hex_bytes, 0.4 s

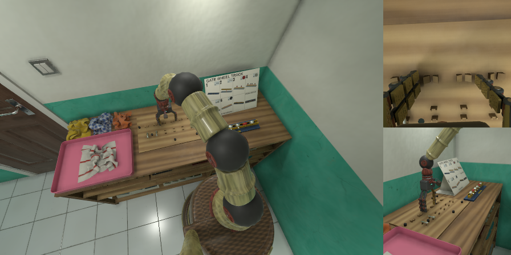R -174 901 604, 0 100 0, 97 0 25, 106. Base. Camera 931, 0 86 52, 100 0 0

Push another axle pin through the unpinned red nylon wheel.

7577615F78008008007AA800800800
